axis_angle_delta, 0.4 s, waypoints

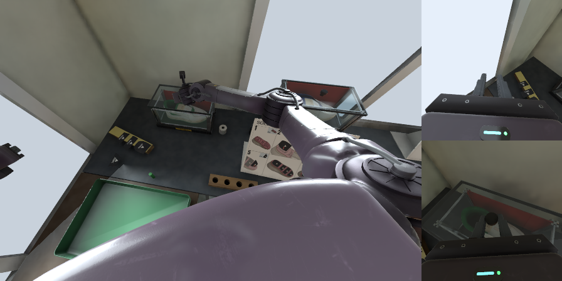R 756 -104 1071, 76 0 -65, 0 -100 0, 27. L 525 475 1224, 77 28 -58, 34 -94 0, 24. Base. Camera 122 -22 1626, 49 -19 -85, -35 -94 0

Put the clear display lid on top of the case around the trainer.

right position: 1.0 -0.1 0.1; rotation: -0.04 -1.00 0.03 0.5; gripper: 0.0
left position: -0.1 0.0 0.1; rotation: 0.84 -0.50 -0.20 0.1
base: 0.0 0.0 0.0
